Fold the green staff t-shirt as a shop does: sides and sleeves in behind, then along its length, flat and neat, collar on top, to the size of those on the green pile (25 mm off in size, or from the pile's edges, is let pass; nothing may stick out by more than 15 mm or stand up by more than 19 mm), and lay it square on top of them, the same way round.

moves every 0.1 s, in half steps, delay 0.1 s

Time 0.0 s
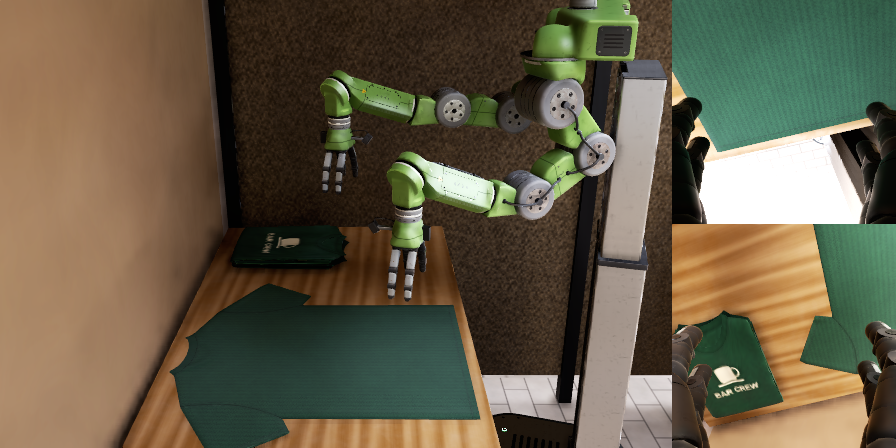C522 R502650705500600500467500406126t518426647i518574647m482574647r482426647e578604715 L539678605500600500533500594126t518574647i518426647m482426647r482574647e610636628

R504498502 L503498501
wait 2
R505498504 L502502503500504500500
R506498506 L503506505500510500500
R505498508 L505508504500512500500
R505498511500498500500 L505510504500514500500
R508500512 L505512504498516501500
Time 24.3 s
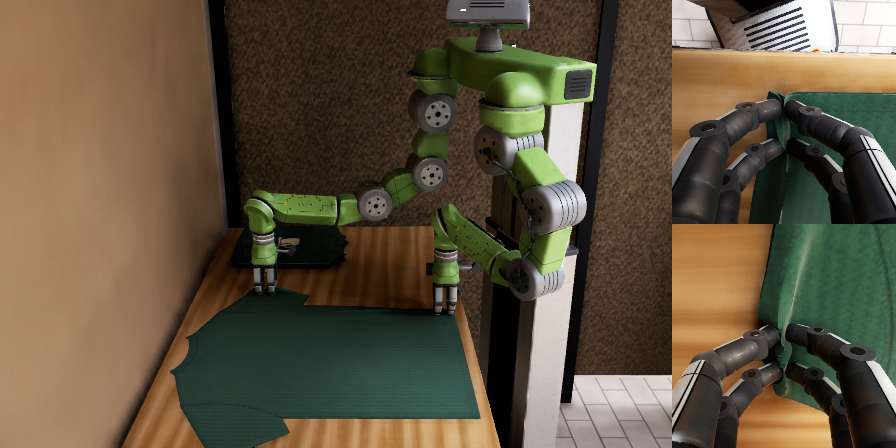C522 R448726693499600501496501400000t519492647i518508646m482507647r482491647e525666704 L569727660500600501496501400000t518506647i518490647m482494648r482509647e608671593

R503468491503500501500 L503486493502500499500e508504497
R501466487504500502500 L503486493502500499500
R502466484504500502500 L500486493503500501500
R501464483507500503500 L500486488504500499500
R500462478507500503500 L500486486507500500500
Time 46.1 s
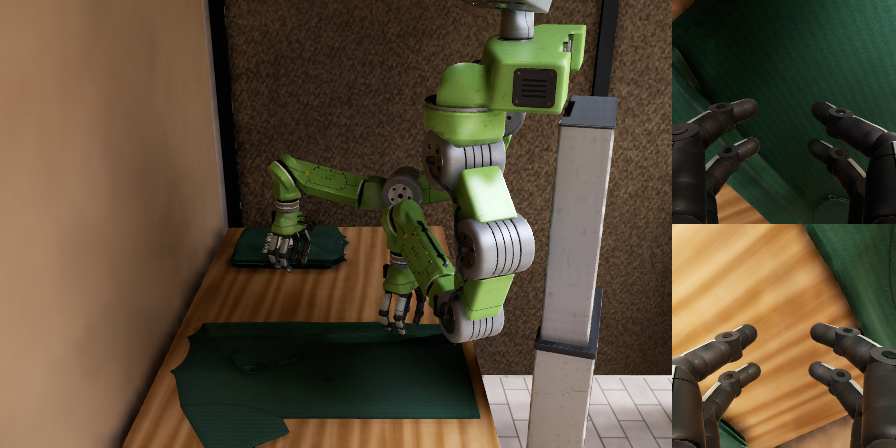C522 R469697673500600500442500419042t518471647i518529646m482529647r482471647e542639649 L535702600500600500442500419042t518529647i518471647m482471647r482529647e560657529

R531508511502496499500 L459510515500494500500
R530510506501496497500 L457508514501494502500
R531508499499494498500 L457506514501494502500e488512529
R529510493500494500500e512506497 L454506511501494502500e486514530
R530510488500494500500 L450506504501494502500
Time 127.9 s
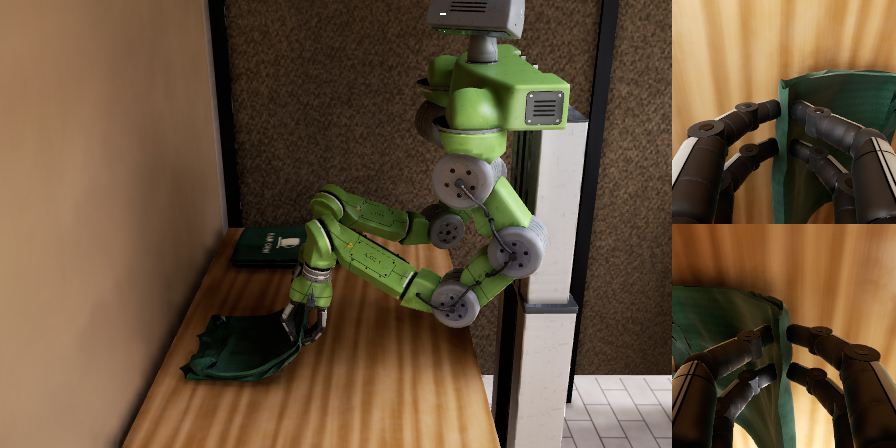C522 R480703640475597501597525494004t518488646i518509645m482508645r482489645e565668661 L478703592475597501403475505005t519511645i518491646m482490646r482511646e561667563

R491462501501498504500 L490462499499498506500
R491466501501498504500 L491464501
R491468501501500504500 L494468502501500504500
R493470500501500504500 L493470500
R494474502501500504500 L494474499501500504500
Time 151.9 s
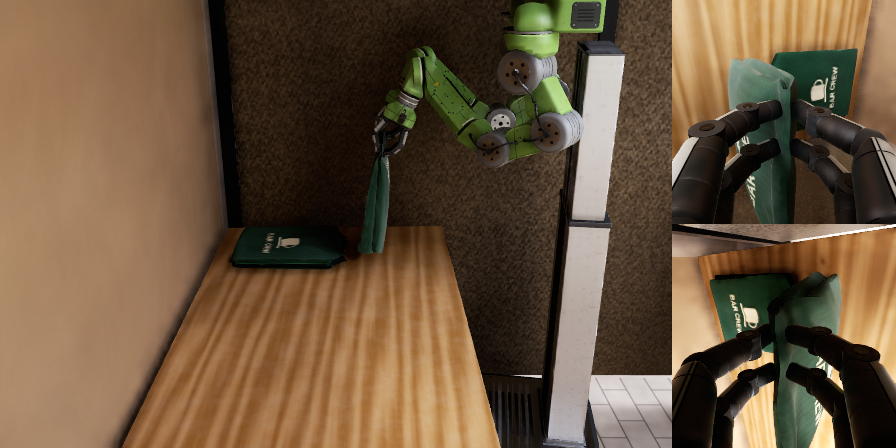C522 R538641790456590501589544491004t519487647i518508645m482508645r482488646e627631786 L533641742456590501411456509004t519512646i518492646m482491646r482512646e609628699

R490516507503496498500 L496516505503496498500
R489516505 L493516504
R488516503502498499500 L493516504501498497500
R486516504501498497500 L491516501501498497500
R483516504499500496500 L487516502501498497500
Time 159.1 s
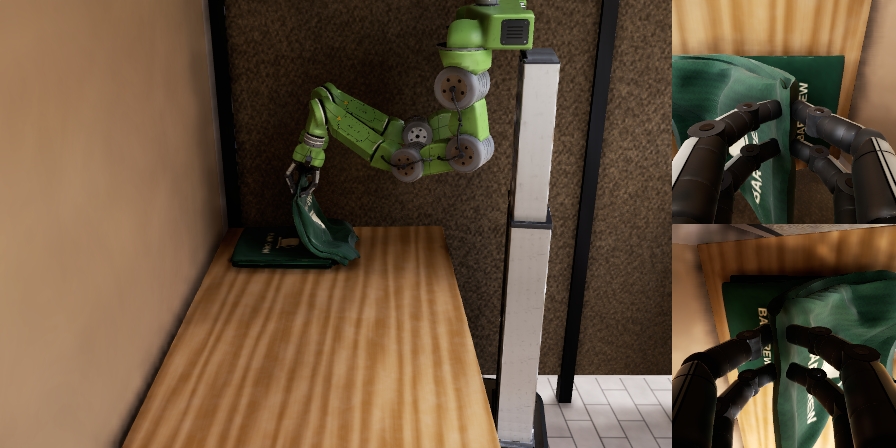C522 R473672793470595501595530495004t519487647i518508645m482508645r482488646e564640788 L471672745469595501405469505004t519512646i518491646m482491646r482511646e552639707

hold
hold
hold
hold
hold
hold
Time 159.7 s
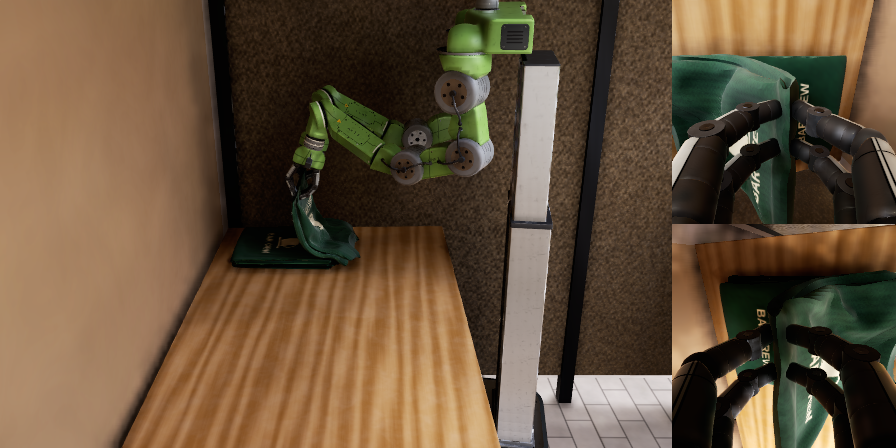C522 R473673793470595501595530495004t519487647i518508645m482508645r482488646e564642788 L471673745469595501405469505004t519512646i518491646m482491646r482511646e552641707

hold
B505501500
B516503500
B528506500
B535508500
B537508500
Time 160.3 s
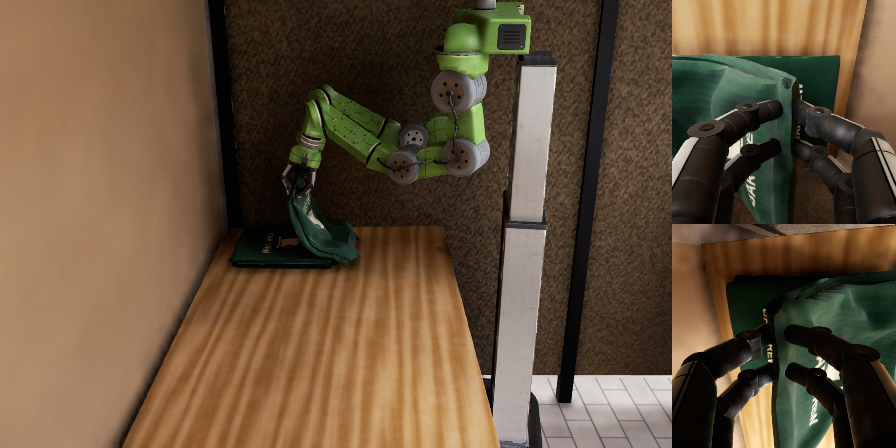C522 R469672793469595501595531495004t519487647i518508645m482508645r482488646e557642788 L466672745468595501405468505004t519512646i518491646m482491646r482511646e545641707

B533507500
B523505500
B510502500
hold
hold
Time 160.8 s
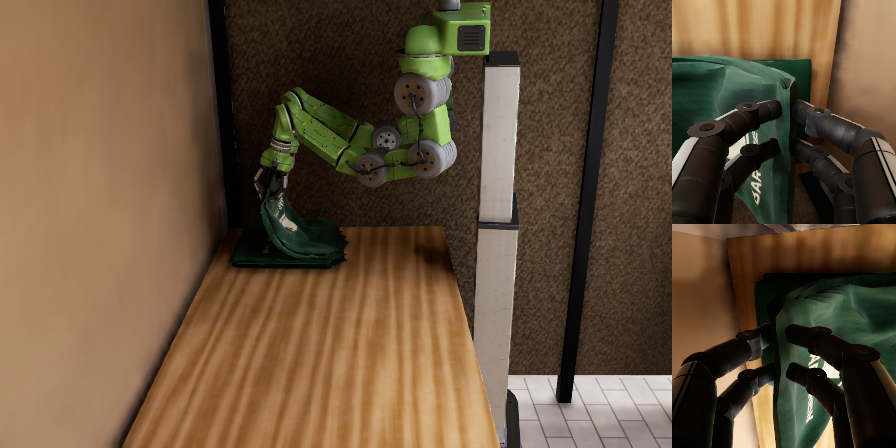C522 R450674793470595501595530495004t519487647i518508645m482508645r482488646e543643788 L447674745470595501405470505004t519512646i518491646m482491646r482511646e531641706

hold
hold
hold
hold
hold
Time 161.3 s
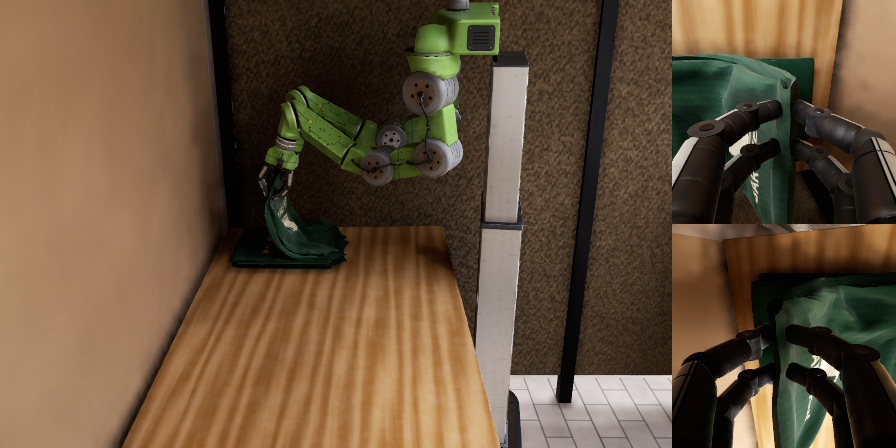C522 R452673793470595501595530495004t519487647i518508645m482508645r482488646e543642788 L450673745469595501405469505004t519512646i518491646m482491646r482511646e531641707

hold
hold
hold
hold
hold
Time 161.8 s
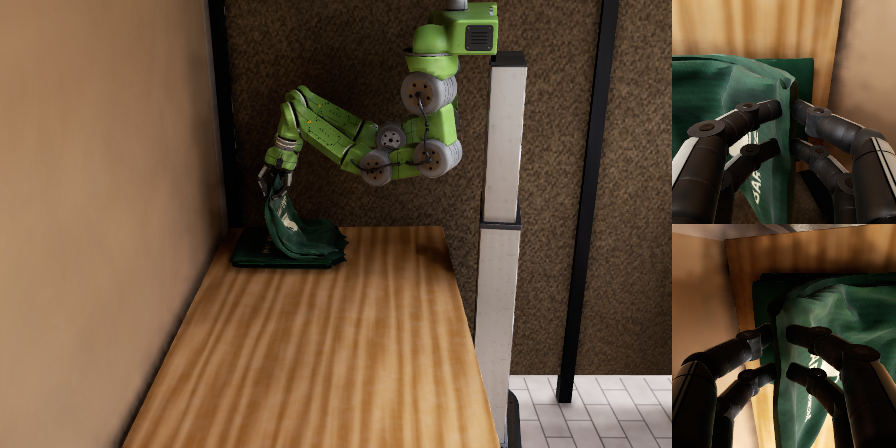C522 R453673793469595501595531495004t519487647i518508645m482508645r482488646e543643788 L450673745469595501405469505004t519512646i518491646m482491646r482511646e531641707

hold
hold
hold
hold
hold
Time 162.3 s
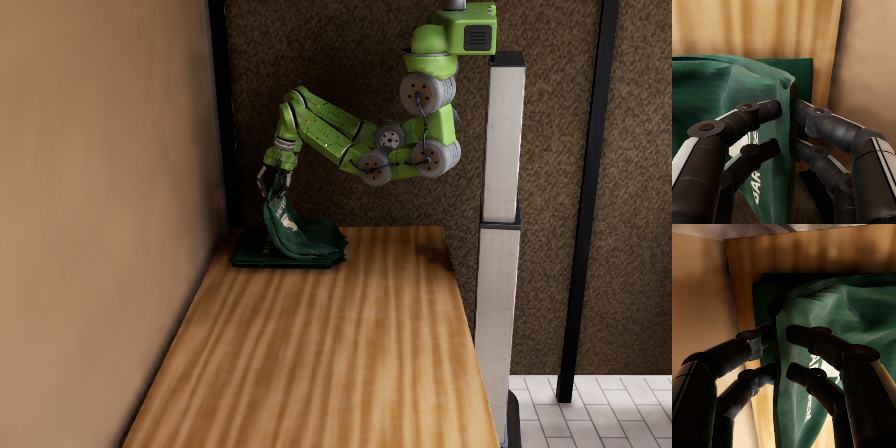C522 R452673793470595501595530495004t519487647i518508645m482508645r482488646e543642788 L449673745469595501405469505004t519512646i518491646m482491646r482511646e531641707

hold
hold
hold
L502498499
R502496499e496502501 Le497502502
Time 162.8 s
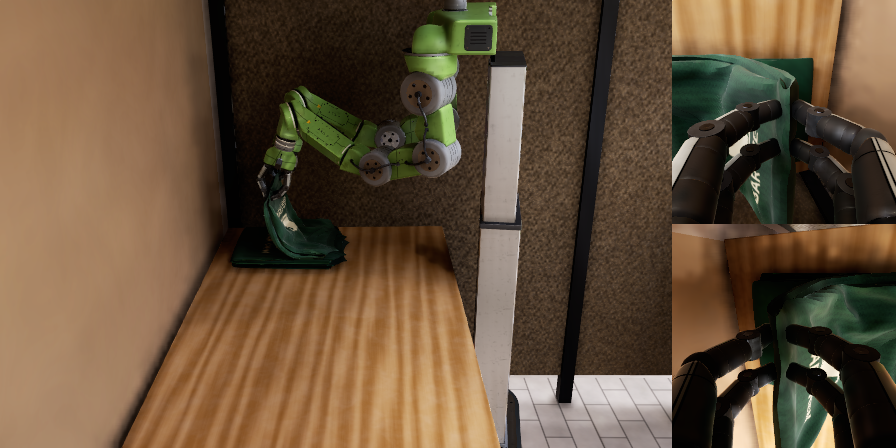C522 R452673793470595501595530495004t519487647i518508645m482508645r482488646e543642788 L450673745469595501405469505004t519512646i518491646m482491646r482511646e531641707

Re493508500 Le495508503
Re491512501 L502496499e491514504
Re490514499 L502496499e491514504
R503498501e491512501 Le492510503
Re493508500 Le492508503
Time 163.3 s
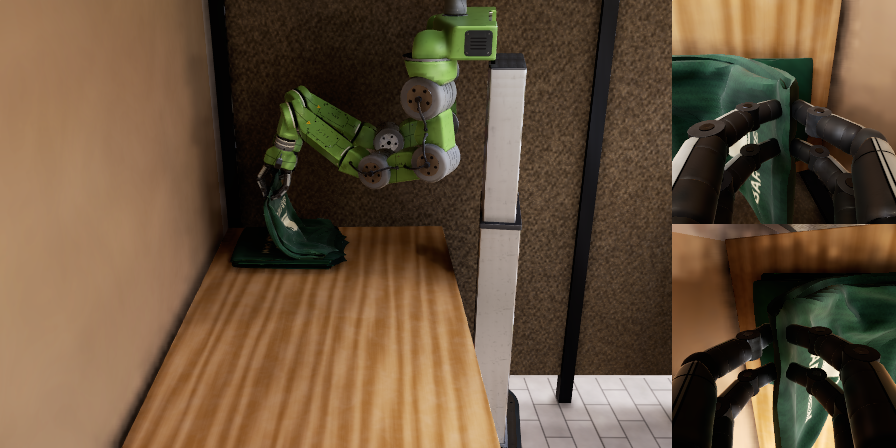C522 R452673793469595501595531495004t519487647i518508645m482508645r482488646e542645788 L450673745469595501405469505004t519512646i518491646m482491646r482511646e530644707

Re493504500 Le494506502
Re493502500 Le494504502
Re496502501 Le496502501
Re496502501 Le496500501
R502498499
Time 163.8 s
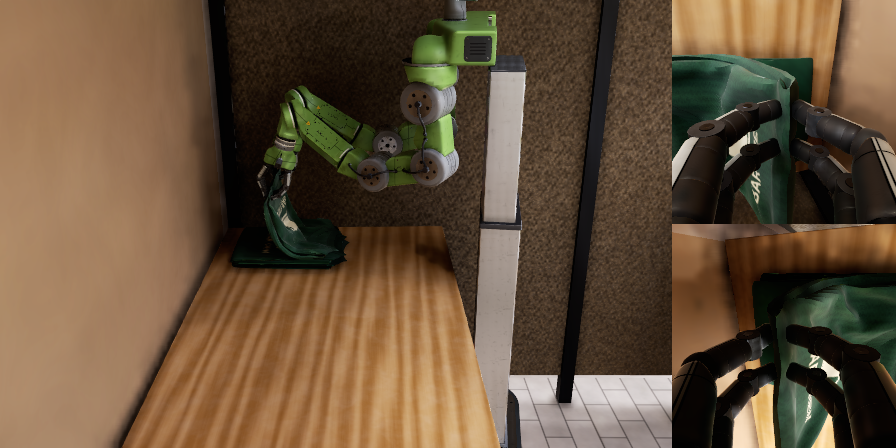C522 R452673793470595501595531495004t519487647i518508645m482508645r482488646e541647788 L450673745469595501405469505004t519512646i518491646m482491646r482511646e529646708

Re496500501 Le496500501
hold
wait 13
R499502498 L499502498
R494508499 L494508499
R491512501 L491512501
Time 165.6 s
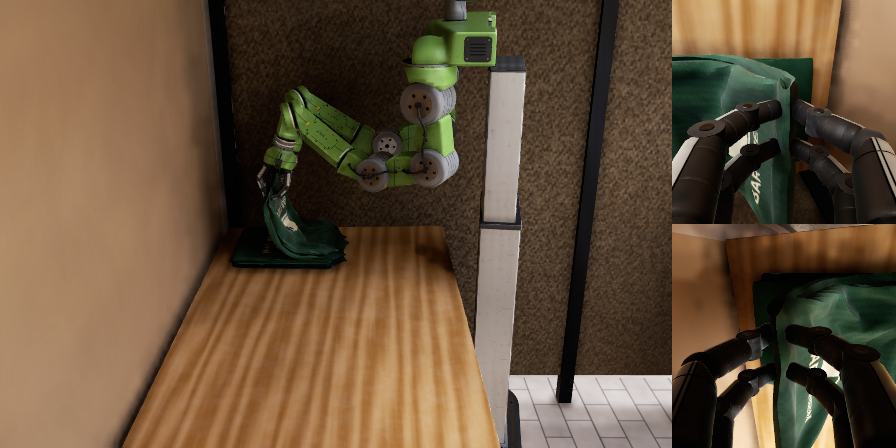C522 R452673793469595501595531495004t519487647i518508645m482508645r482488646e540647788 L449673745469595501405469505004t519512646i518491646m482491646r482511646e529646708

R491512501499500498500 L491514501501500497500
R488514500 L488514500
R487516502502500499500 L488516500
R487518502 L487518502499500498500
R486518500499500498500 L486518500501498497500
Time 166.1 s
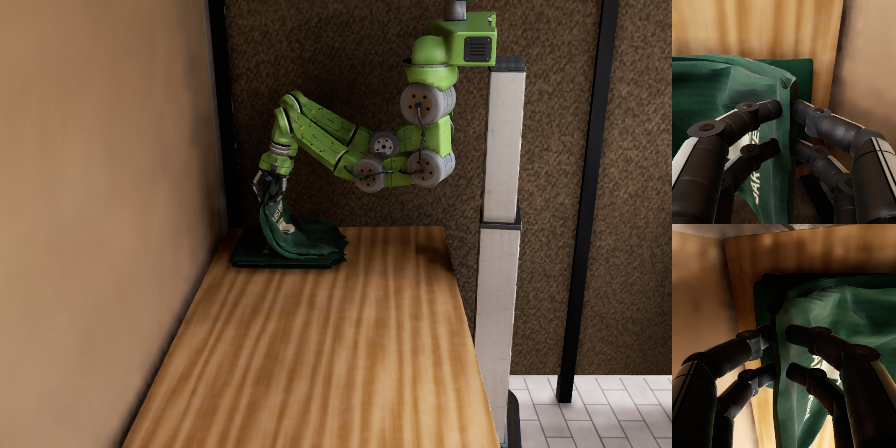C522 R448677794471596501596529495004t519488647i518508645m482508645r482488646e538648788 L446677745470595501405470505004t519512646i518491646m482491646r482511646e527647708

R484522501499498498500 L484522501
R481522500 L483524499
R481524500502500499500 L481524500501500497500
R481524500501500497500 L481526500
R481526500 L479526501499500498500
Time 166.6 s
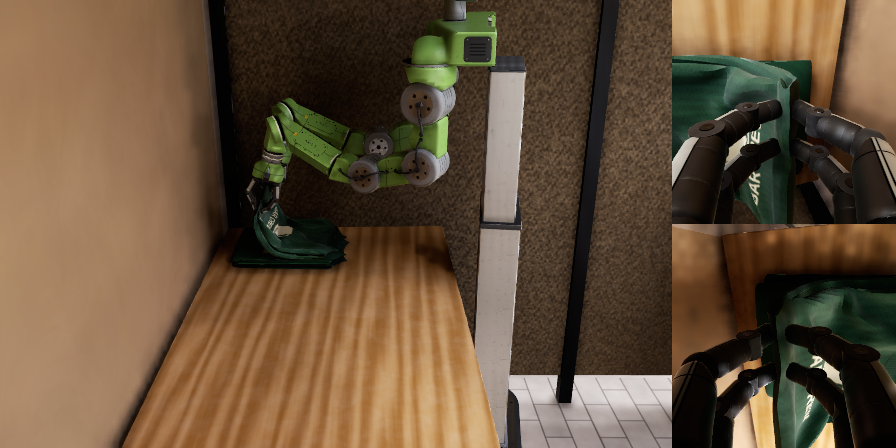C522 R443684794473596501596527495004t519488647i518508645m482508645r482488646e534648788 L441684745473596501404473505004t519511645i518491646m482491646r482511646e523647709

R479528501500500500500 L479528501499500498500
R479528501500500500500 L479528501502500499500
R478528503 L481528500502500499500
R478528503501500497500 L479528501
R479530501 L478530503500500500500
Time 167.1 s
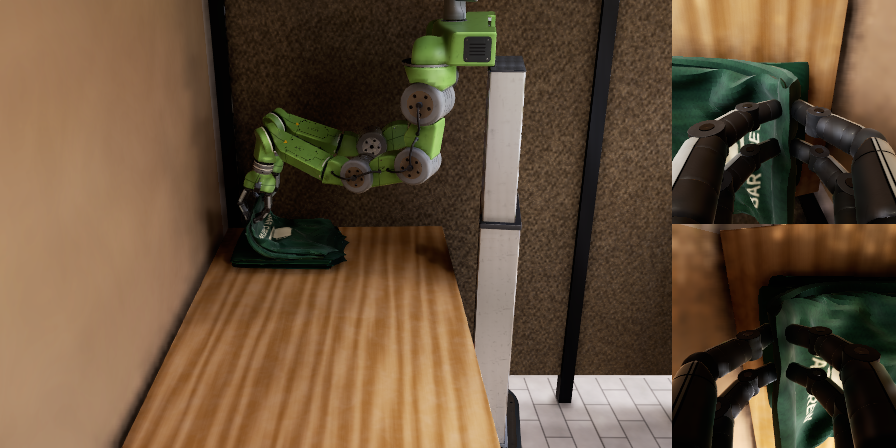C522 R437692794475597501597525495004t519488647i518508645m482508645r482488646e528647789 L435692746475597501403475505004t519511645i518491646m482491646r482511646e518647711

R479530501 L479530501501500497500
R479530501500498500500 L478528500
R479526501 L481528500
R482526502500500500500 L482528502500498500500
R484526501 L484526501
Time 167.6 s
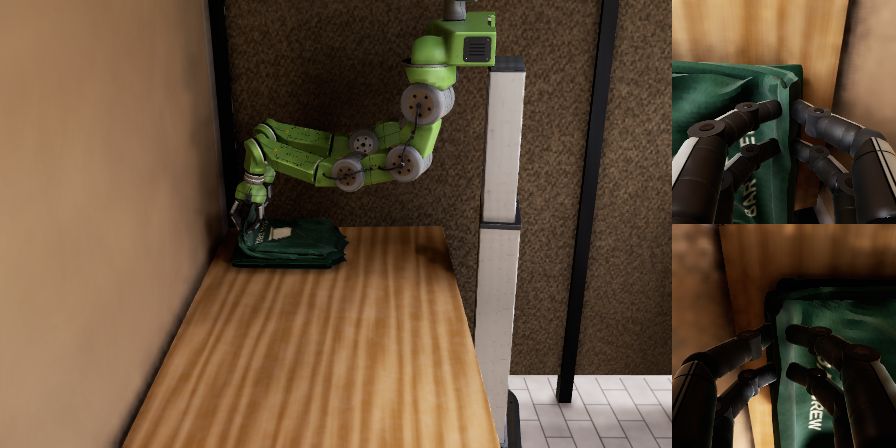C522 R430701795477597501597523496004t519488647i518508645m482508645r482488646e522646789 L428701747477597501403477505004t519511645i518491646m482491646r482511646e512647712

R484526501500500500500 L486526500502500499500
R487524502 L487526499
R487524502499500498500 L487524502500500500500
R488522500 L489520502
R489520502502498499500 L491518501500500500500
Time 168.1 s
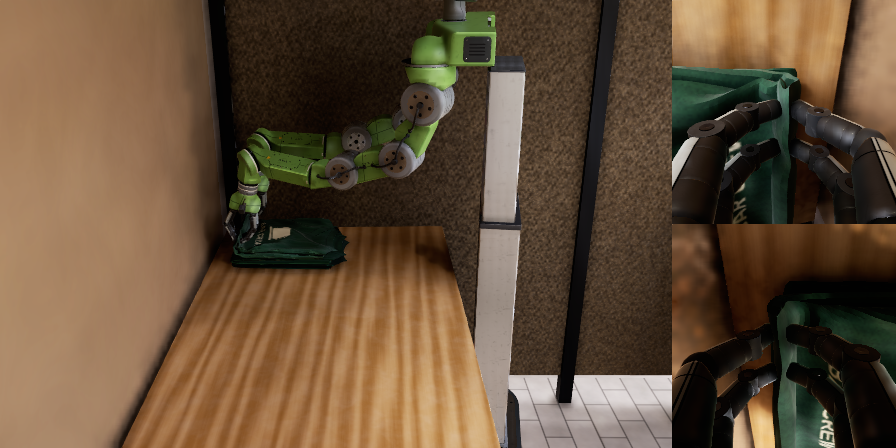C522 R425709795478598500598522495004t519488647i518508645m482508645r482488646e516643790 L423709747478598501402478504004t519511645i518491646m482491646r482511646e507645714

R491518501 L493518500
R493514500 L492516498502498499500
R494514499 L493514497
R497512499 L494512499500500500500
R497510499 L496512501
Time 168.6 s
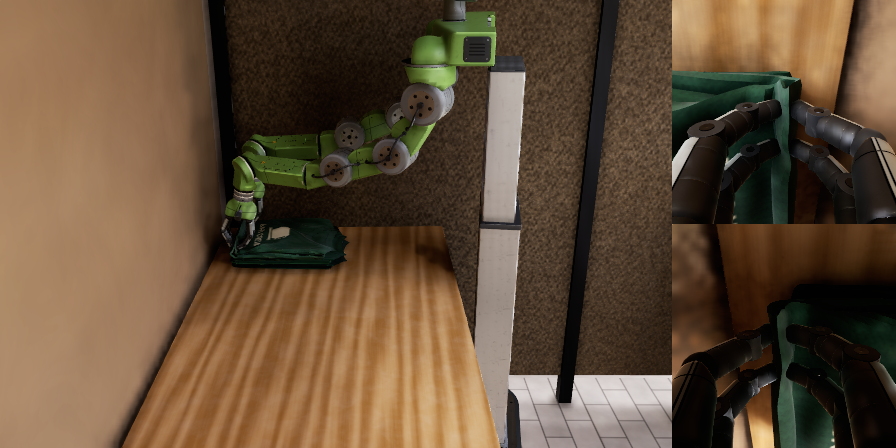C522 R422714795479598501598521496004t519488647i518508645m482508645r482488646e511639790 L420714747479598501402479503004t519511645i518491646m482491646r482511646e504644715

R498510501 L497508499
R498508501 L499508498
R500508500 L499508498
L500506500
hold
